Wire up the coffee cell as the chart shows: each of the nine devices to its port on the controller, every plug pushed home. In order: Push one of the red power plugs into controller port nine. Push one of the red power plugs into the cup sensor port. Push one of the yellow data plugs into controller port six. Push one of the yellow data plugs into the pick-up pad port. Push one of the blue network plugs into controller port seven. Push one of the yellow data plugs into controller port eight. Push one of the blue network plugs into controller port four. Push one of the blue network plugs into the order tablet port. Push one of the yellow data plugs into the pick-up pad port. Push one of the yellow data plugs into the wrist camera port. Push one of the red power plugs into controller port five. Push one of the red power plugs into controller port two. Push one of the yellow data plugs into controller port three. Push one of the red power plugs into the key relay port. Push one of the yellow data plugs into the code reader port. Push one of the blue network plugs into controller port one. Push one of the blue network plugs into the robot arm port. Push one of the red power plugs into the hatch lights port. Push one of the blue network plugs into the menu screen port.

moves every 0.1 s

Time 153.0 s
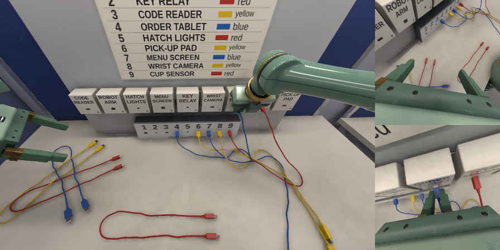C544 R549579354498585552600501503014e614536291 L421574312556577532550501413110e364540227 E497544

R500500506
R501500506
hold
R501500504
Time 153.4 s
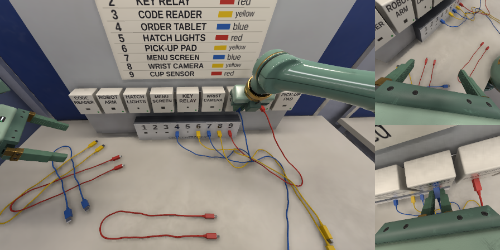C544 R549579354498585552600501503014e614536291 L421574312556577532550501413110e364540227 E497544

R500500504501501500500
hold
hold
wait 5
R501499502
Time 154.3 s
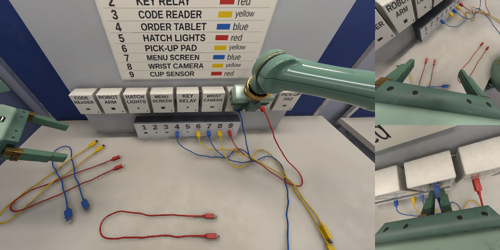C544 R549579355498585552600501502014e614536292 L421574312556577532550501413110e364540227 E497544

R501499500
R501499499
R500499498
hold
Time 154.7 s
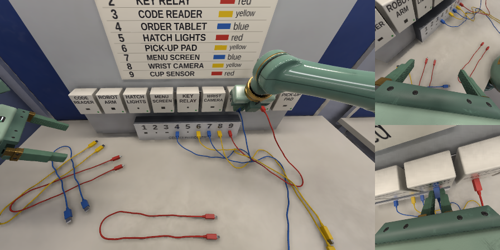C544 R549579354498585553600501502014e614536291 L421574311556577532550500413110e364539227 E497544

hold
hold
R501499498500500500515
hold
hold
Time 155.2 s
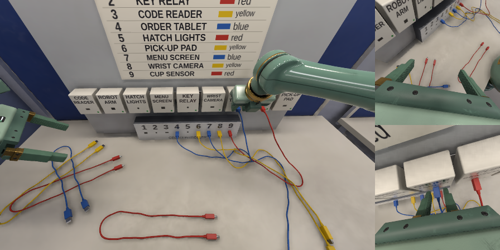C544 R549579354498585553600501502029e614536291 L421574312556577532550500413110e364539227 E497544

hold
hold
hold
R500496497500499500500
R499492494500497500500
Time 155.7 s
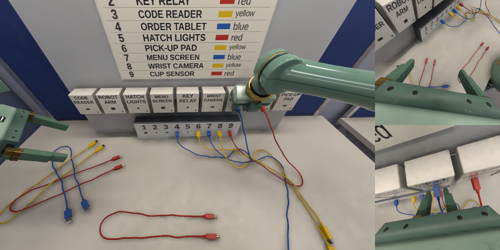C544 R549578353497585553600501503029e615536290 L421574311556577532550500413110e364539227 E497544

R500486490500495500500
R501482487500494500500
R502484483500491500500
R504488480500488500504
